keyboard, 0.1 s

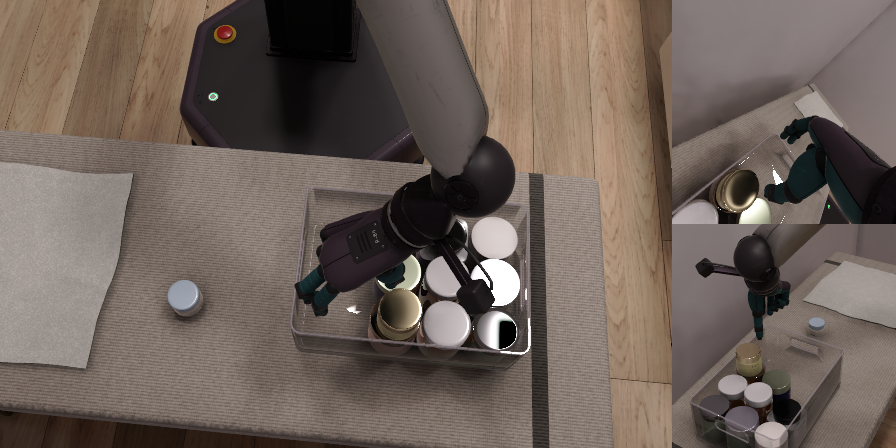R 16 772 238, 0 100 0, -96 0 -29, 72, tips 15 3 124, 24 90 126, 7 91 125, -10 40 66, -21 39 60. Camera 1432, -1 92 39, 100 1 0

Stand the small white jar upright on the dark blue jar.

> a14 r1 w2 q1
